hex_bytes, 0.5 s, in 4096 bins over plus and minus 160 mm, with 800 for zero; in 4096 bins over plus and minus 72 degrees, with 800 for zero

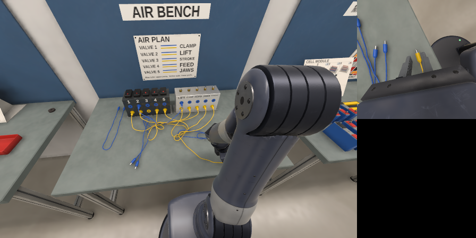R 262 606 306, 50 86 -3, -8 1 -100, 26. Base. Camera 657, 0 72 69, 100 0 0

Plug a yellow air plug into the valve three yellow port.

73480D96F81E7F97CDC33800800800
